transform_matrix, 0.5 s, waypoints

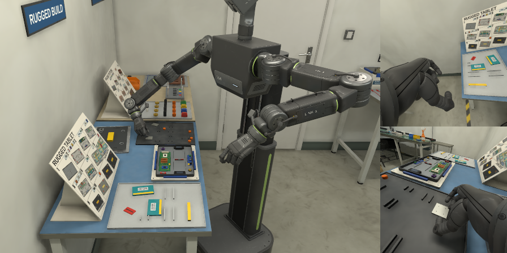R 339 -390 23, -44 26 -86, 50 86 0, 26, tips 14 13 90, 13 65 92, 6 37 62, -8 34 55, -18 33 50. L 399 374 309, 0 -31 -95, -100 0 0, 30, tips 13 -10 91, 13 -69 92, 5 -37 62, -8 -33 56, -18 -32 49. Base. Camera 993 1017 875, -49 -74 -46, -84 54 3
right matrix: -0.743 0.502 -0.442 0.339 0.429 0.865 0.261 -0.390 0.513 0.004 -0.858 0.023; gripper: 0.026; thumb: 0.014 0.013 0.090; index: 0.013 0.065 0.092; middle: 0.006 0.037 0.062; ring: -0.008 0.034 0.055; little: -0.018 0.033 0.050
left matrix: 0.000 -1.000 0.001 0.399 -0.951 0.000 -0.309 0.374 0.309 -0.001 -0.951 0.309; gripper: 0.030; thumb: 0.013 -0.010 0.091; index: 0.013 -0.069 0.092; middle: 0.005 -0.037 0.062; ring: -0.008 -0.033 0.056; little: -0.018 -0.032 0.049
base: 0.000 0.000 0.000

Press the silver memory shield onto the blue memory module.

right matrix: -0.743 0.504 -0.440 0.340 0.430 0.864 0.262 -0.384 0.512 0.005 -0.859 0.006; little: -0.017 0.033 0.050
left matrix: -0.001 -1.000 0.002 0.400 -0.951 0.000 -0.309 0.374 0.309 -0.002 -0.951 0.309; thumb: 0.014 -0.010 0.091
base: 0.000 0.000 -0.001
